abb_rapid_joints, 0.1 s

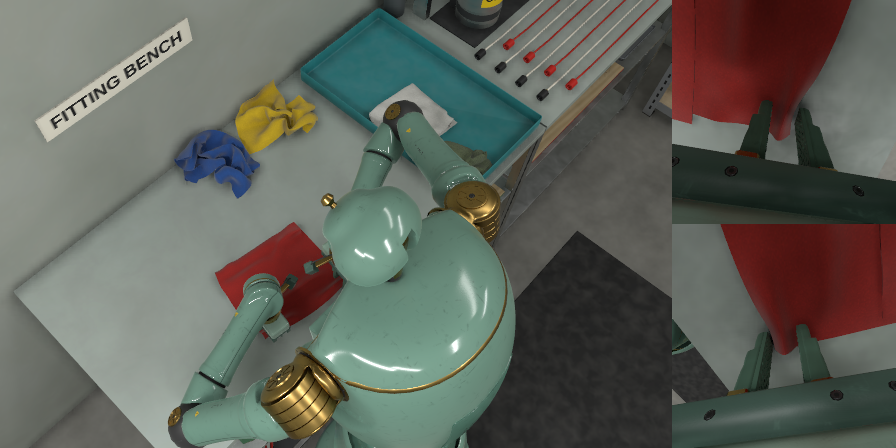R joints 88 30 -119 131 80 -86 55, 328 -110 773, 2 2 -100, 98 -17 2, 26. L joints 46 31 -70 124 88 -127 24, 367 99 773, 3 -2 -100, -98 17 -3, 25. Torso joints 282. Base. Camera -143 450 2330, 33 -37 -87, -74 -67 1
T_ROB_R: MoveAbsJ [88.3,30.2,-118.9,131.2,79.8,-85.7,54.6], vmax, fine, tool0;
T_ROB_R: g_MoveTo 26.3;
T_ROB_L: MoveAbsJ [46.1,30.9,-69.7,124.2,88.1,-127.3,23.9], vmax, fine, tool0;
T_ROB_L: g_MoveTo 24.9;
Set_torso [282.4];
Set_base [0.0,0.0,0.0];

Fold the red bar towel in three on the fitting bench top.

T_ROB_R: MoveAbsJ [88.1,30.7,-118.6,130.4,79.9,-84.8,53.0], vmax, fine, tool0;
T_ROB_R: g_MoveTo 24.2;
T_ROB_L: MoveAbsJ [46.0,30.7,-69.4,123.2,87.7,-126.7,22.7], vmax, fine, tool0;
T_ROB_L: g_MoveTo 23.5;
Set_base [0.0,-0.2,0.0];
